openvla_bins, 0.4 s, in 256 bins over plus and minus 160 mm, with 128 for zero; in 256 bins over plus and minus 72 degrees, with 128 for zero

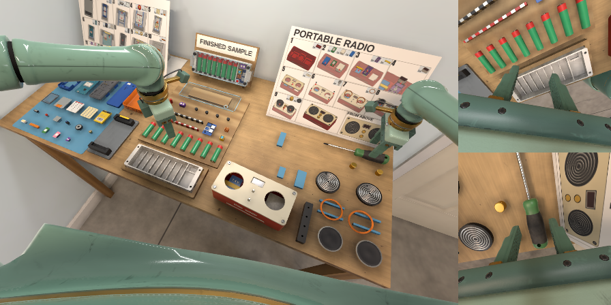R 460 -17 690, -1 53 85, 38 -78 49, 46. L -178 -75 631, 0 52 86, 47 75 -45, 50. Base. Camera 637, 0 -53 -85

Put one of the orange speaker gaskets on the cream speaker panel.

100 154 111 128 131 134 177 128 128 128 128 128 128 117 128 128 128
